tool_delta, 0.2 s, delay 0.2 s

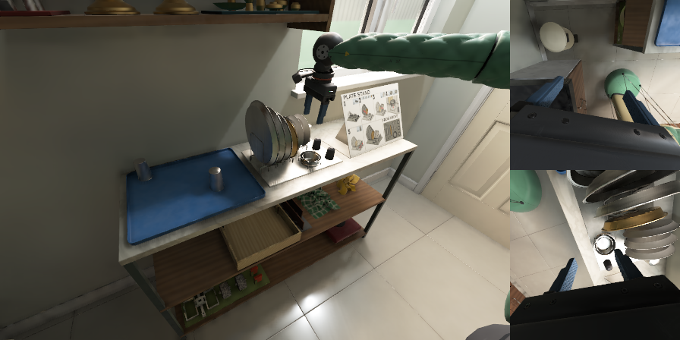R 210 300 701, -2 100 6, -40 -6 91, 68. L -596 261 180, 0 100 0, 98 0 21, 110. Base. Camera 571, 0 62 79, 100 0 0

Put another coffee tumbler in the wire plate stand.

R594458487502500500500 L500499500500500500500 B500500500
